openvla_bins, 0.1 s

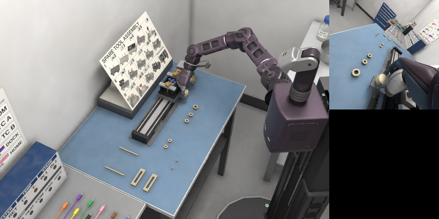R 104 -92 2011, 1 66 75, -55 63 -55, 10, tips 12 26 104, 12 60 106, 6 38 53, -9 36 47, -18 35 43. Base. Camera 2391, -2 -66 -75

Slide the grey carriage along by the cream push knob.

128 128 128 128 128 128 0 128 128 128 128 128 128 128 128 128 128 128 128 128 128 128 128 128 128
